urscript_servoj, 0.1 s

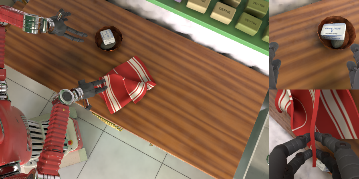R joints 153 10 -113 98 87 -51 -75, 629 86 106, 69 27 -67, -72 28 -64, 0, tips 17 -10 148, 18 5 148, -18 4 148, -18 -9 147. L joints 153 64 -100 108 -96 96 -31, 578 396 171, 60 22 -77, 34 -94 0, 126, tips 19 74 147, 18 -74 147, -18 -74 147, -18 74 146. Torso joints 195. Camera 698 -246 1159, 7 24 -97, 96 -29 0
servoj([2.6661, 0.1759, -1.9796, 1.7098, 1.5262, -0.8935, -1.3081]) # right
rq_move(255) # right
set_thumb([0.017, -0.010, 0.148]) # right
set_index([0.018, 0.005, 0.148]) # right
set_middle([-0.018, 0.004, 0.148]) # right
set_ring([-0.018, -0.009, 0.147]) # right
servoj([2.6652, 1.1129, -1.7410, 1.8802, -1.6832, 1.6680, -0.5442]) # left
rq_move(0) # left
set_thumb([0.019, 0.074, 0.147]) # left
set_index([0.018, -0.074, 0.147]) # left
set_middle([-0.018, -0.074, 0.147]) # left
set_ring([-0.018, 0.074, 0.146]) # left
set_torso([0.195])

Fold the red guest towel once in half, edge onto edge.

servoj([2.6542, 0.1320, -1.9954, 1.7288, 1.4950, -0.8822, -1.4766]) # right
set_thumb([0.018, 0.012, 0.137]) # right
set_index([0.018, -0.023, 0.132]) # right
set_middle([-0.018, -0.023, 0.132]) # right
set_ring([-0.018, 0.017, 0.133]) # right
servoj([2.6669, 1.1132, -1.7398, 1.8798, -1.6822, 1.6691, -0.5451]) # left
set_index([0.018, -0.073, 0.147]) # left
